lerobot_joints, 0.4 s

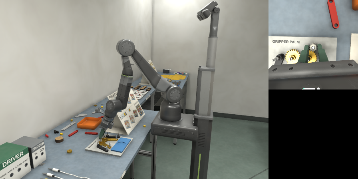R joints -32 53 114 -128 12 152, 464 254 37, 38 4 -92, 11 -99 0, 24. Torso joints 534. Base. Camera -126 1334 644, 31 -92 -24, -95 -32 0
{"j1.pos": -31.9, "j2.pos": 52.9, "j3.pos": 113.7, "j4.pos": -127.5, "j5.pos": 12.1, "j6.pos": 151.8, "grip.pos": 22, "t1.pos": 534.2, "forward.pos": 0.0, "left.pos": 0.0, "turn_left.pos": 0.0}

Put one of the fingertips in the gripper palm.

{"j1.pos": -33.6, "j2.pos": 49.2, "j3.pos": 114.9, "j4.pos": -114.2, "j5.pos": 11.2, "j6.pos": 139.9, "grip.pos": 22, "t1.pos": 534.3, "forward.pos": -0.1, "left.pos": -0.1, "turn_left.pos": 0.0}
